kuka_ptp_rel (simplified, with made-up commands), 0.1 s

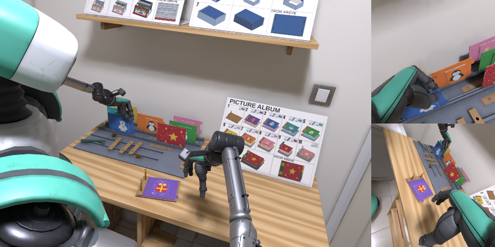R joints 66 32 -63 101 82 -72 -22, 448 16 167, -1 -2 -100, 13 99 -2, 86, tips 15 -4 124, 24 97 126, 6 97 125, -10 41 66, -21 39 60. L joints 41 100 -65 92 64 -17 69, 457 607 111, 31 -18 -93, -74 -67 -12, 0, tips 15 -40 124, 24 -52 126, 6 -53 125, -10 -40 65, -21 -39 59. Torso joints 290. Base. Camera 74 -478 679, 49 75 -45, 86 -51 8

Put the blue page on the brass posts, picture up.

R: PTP_REL {A1 -0.02, A2 0.03, A3 0.02, A4 -0.02, A5 0.04, A6 0.01, A7 -0.06}
R: GRIP(85.5)
L: PTP_REL {A1 0.05, A2 0.58, A3 0.83, A4 0.49, A5 1.49, A6 -0.77, A7 -1.28}
L: SET_thumb({thumb_x 0.0, thumb_y 0.3, thumb_z 1.6})
L: SET_ring({ring_x 0.0, ring_y 0.0, ring_z -1.2})
L: SET_little({little_x 1.0, little_y 0.0, little_z -1.6})
